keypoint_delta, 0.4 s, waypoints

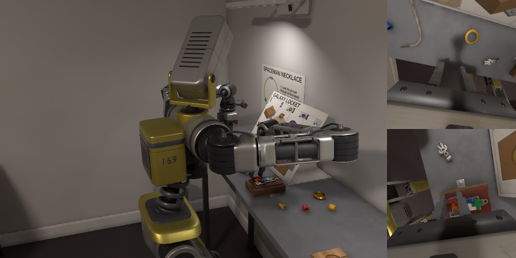R 208 578 1116, -14 94 30, 97 7 24, 26. L 131 526 1380, 0 100 0, 25 0 -97, 35. Base. Camera 636, -1 33 94, 100 4 0

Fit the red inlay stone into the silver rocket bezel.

R500500502509501502491499498 L500500499501501500500501500 B500500500
